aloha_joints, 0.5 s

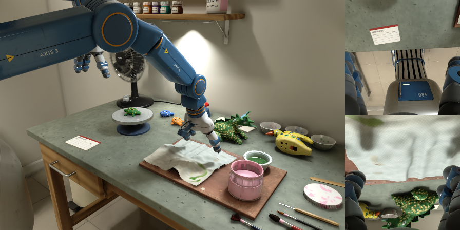R joints 13 64 -7 63 -16 29 -86, 660 -315 82, 33 -1 -94, 16 99 4, 100, tips 0 -61 118, 15 62 118, -15 62 118. L joints -29 41 -16 86 -10 60 112, 514 50 298, 0 0 -100, 0 -100 0, 115, tips 0 72 116, 15 -71 117, -15 -71 117. Torso joints 253. Camera -23 -741 491, 72 59 -37, 63 -78 -1
[-0.506, 0.714, -0.278, 1.507, -0.179, 1.048, 1.953, 1.00, 0.000, 0.072, 0.116, 0.015, -0.071, 0.117, -0.015, -0.071, 0.117, 0.222, 1.125, -0.125, 1.101, -0.275, 0.513, -1.503, 0.87, 0.000, -0.061, 0.118, 0.015, 0.062, 0.118, -0.015, 0.062, 0.118, 0.253]

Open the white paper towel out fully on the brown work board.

[-0.506, 0.715, -0.278, 1.509, -0.179, 1.045, 1.954, 1.00, 0.000, 0.072, 0.116, 0.015, -0.071, 0.117, -0.015, -0.071, 0.117, 0.138, 0.934, -0.173, 1.347, -0.272, 0.690, -1.548, 0.81, 0.000, -0.056, 0.117, 0.015, 0.056, 0.118, -0.015, 0.056, 0.118, 0.254]
